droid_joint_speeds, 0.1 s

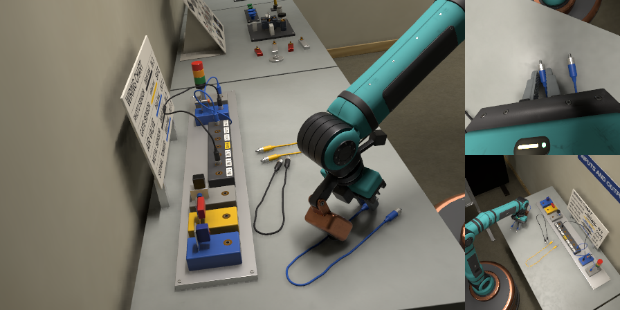R joints -6 3 115 -6 91 -11, 539 27 16, -48 -16 -87, -32 95 0, 15. Camera 1005 703 627, -24 -83 -50, -93 35 -14

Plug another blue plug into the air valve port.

[0.00, 0.00, 0.00, 0.00, 0.00, 0.00, 1.00]
